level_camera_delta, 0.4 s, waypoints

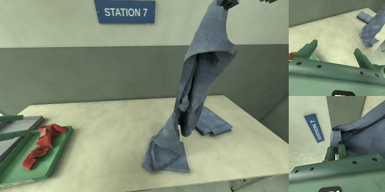R 194 -58 336, -38 42 82, 18 91 -38, 11. L -506 324 250, 56 51 66, 76 0 -64, 110. Base. Head -6 36. Camera 1476, 0 58 81, 100 0 0

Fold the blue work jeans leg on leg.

R498508499500500500495 L500500500 B500500500
